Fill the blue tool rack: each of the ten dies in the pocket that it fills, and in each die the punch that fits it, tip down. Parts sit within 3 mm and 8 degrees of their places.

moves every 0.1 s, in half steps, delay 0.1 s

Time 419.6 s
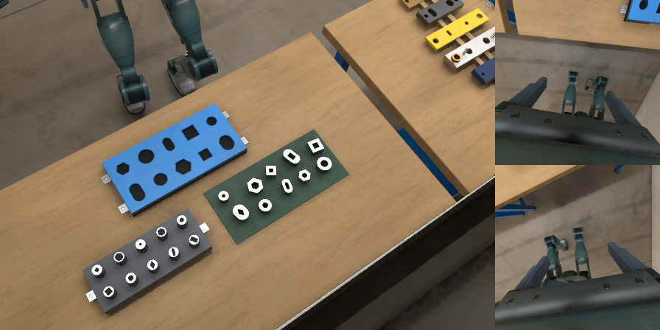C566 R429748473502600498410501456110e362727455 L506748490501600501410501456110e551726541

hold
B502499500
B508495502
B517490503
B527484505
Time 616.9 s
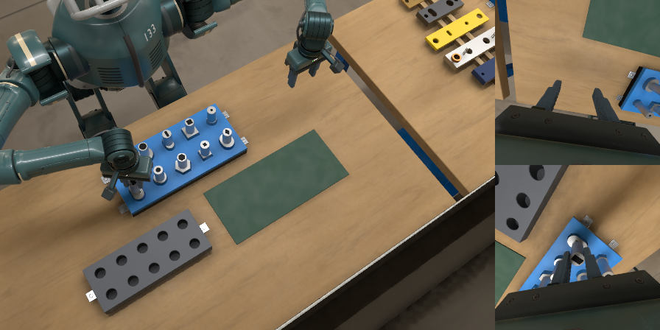C566 R449791361502600497400502507024e373735346 L554777435500600501416501445060e555747506

R500508500
R499506502
R499506502
R500508500
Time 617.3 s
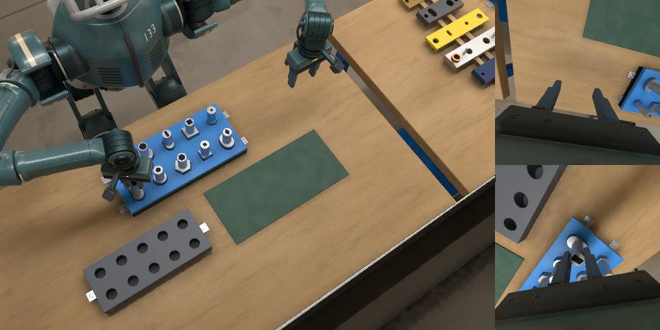C566 R448793361502600497400502507024e374735345 L554777435500600501416501445060e555747506

R500508500
R500506500
R500504500
R498504499
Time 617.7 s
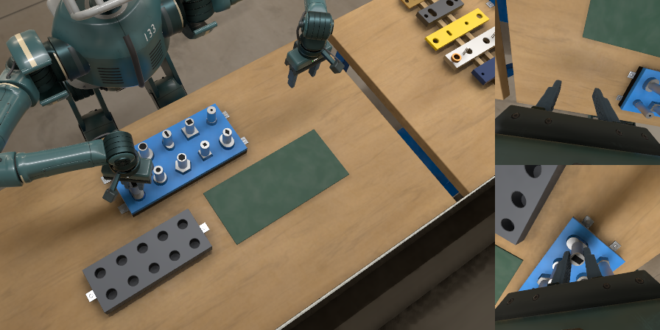C566 R448795361502600497400502507024e374736345 L554777435500600501416501445060e555747506

hold
hold
R500498500
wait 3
R500500500500500500536
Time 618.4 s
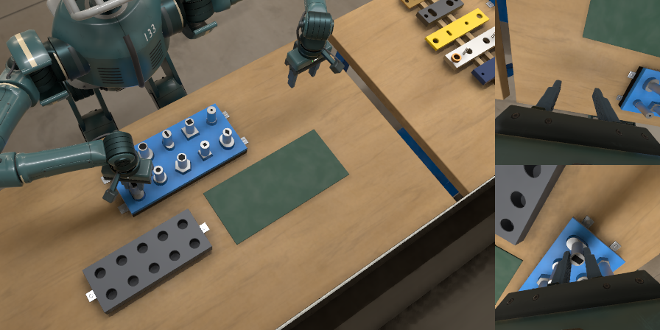C566 R448795361502600498400502507024e373736345 L554777435500600501416501445060e555747506

hold
hold
hold
hold
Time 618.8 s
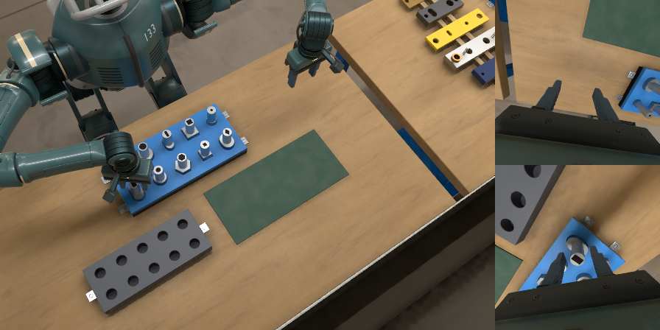C566 R448795361502600498400502507051e373736345 L554777435500600501416501445060e555747506

hold
R500498500
R500494500
R500484500
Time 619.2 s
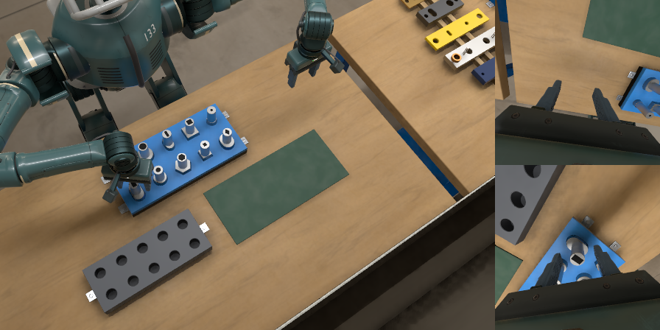C566 R448795361501600498400502507060e373736345 L554777435500600501416501445060e555747506

R500468500
R500452500
R498444499
R490442494500496500500
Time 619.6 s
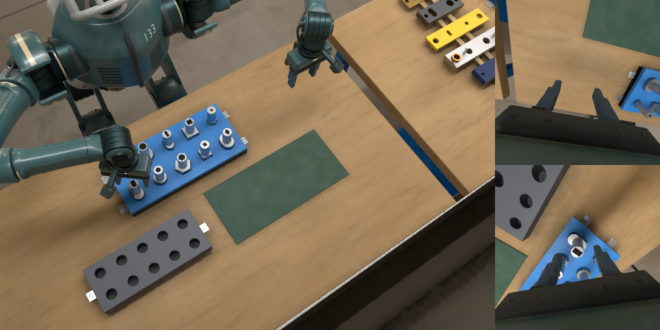C566 R448785361502600497400502507060e373733346 L554777435500600501416501445060e555747506

R476446485500482500500
R463456479500472500500
R453468473499466502500
R448476469499464502500e452504512
